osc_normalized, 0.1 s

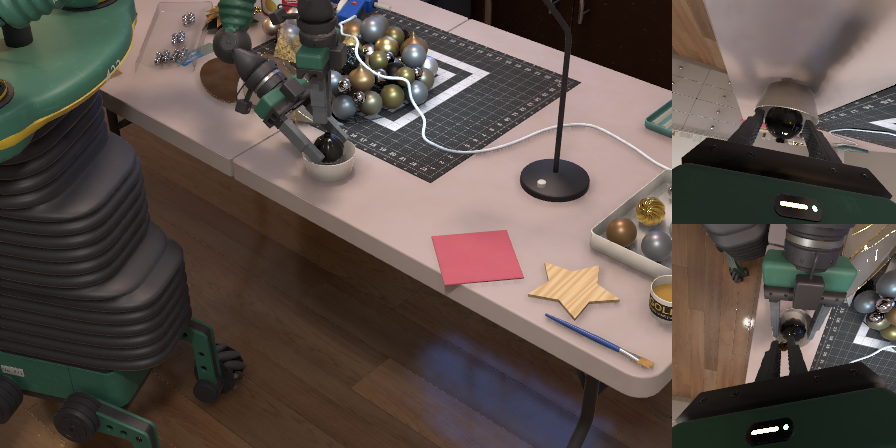R 561 96 873, 1 0 -100, 0 100 0, 14. L 563 117 790, 78 -25 -58, 31 95 0, 67. Base. Camera 1124 -1496 1882, -26 76 -60, 95 30 -4

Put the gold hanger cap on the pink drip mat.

[-0.003, -0.047, 0.015, 0.000, 0.000, 0.000, 1.00, 0.000, 0.000, 0.000, 0.000, 0.000, 0.000, -0.21, 0.000, 0.000, 0.000]
